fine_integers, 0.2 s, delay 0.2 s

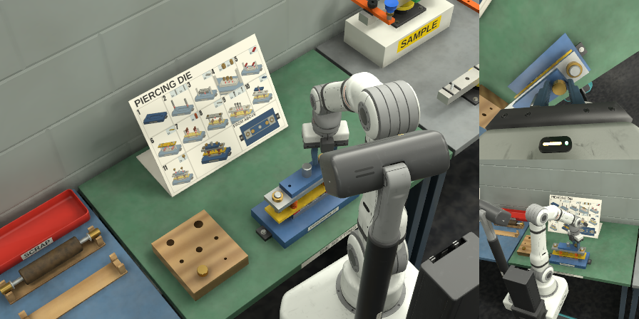R 383 -102 152, 1 0 -100, -50 -87 0, 34. Base. Camera -519 674 1556, 56 -33 -76, -55 -83 -5
38322,-10211,15249,-30330,8066,-74,3372,0,0,0

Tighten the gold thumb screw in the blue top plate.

38323,-10213,15263,-30633,-7007,-72,3372,-8,0,0
